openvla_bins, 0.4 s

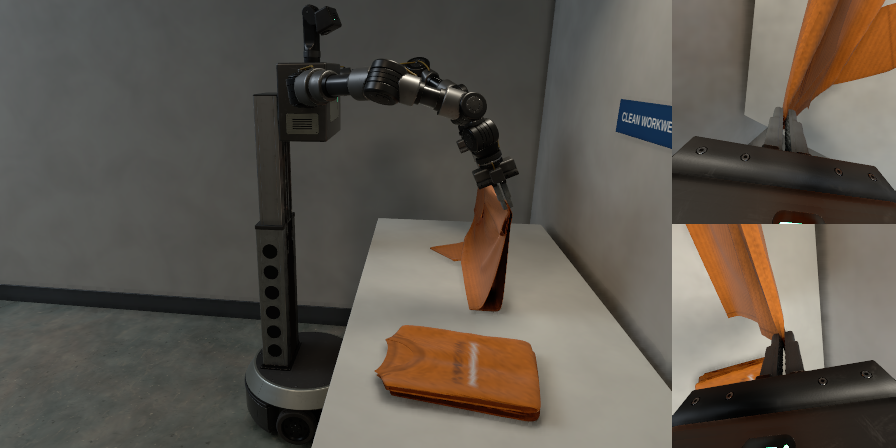R 477 -56 1366, 42 88 22, 90 -36 -25, 5. L 579 -240 1957, 42 88 21, -90 37 25, 6. Base. Camera 684, -1 -96 -30

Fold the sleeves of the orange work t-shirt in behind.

146 146 131 128 129 126 17 146 145 130 128 129 126 16 128 128 128
